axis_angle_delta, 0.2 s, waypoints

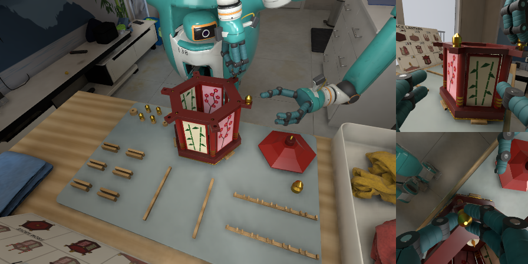R 245 163 1003, 2 13 -99, 70 71 11, 6, tips 0 -12 144, 12 11 146, -12 11 146. L 302 296 935, 50 -86 0, -86 -50 0, 89, tips 0 54 145, 12 -53 146, -12 -53 147. Base. Camera 796 265 1340, -62 -27 -74, -33 94 -7

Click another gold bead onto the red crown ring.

right position: 0.0 0.0 -0.4; gripper: 0.0; thumb: 0.0 1.5 -0.7; index: 0.0 -1.0 -0.4; middle: 0.0 -1.3 -0.6
left position: 0.0 0.0 0.0; rotation: -0.09 0.33 0.94 0.4; gripper: 9.0; thumb: 0.0 0.0 0.0; index: 0.0 -0.1 0.0; middle: 0.0 -0.1 0.0
base: 0.0 0.0 0.0
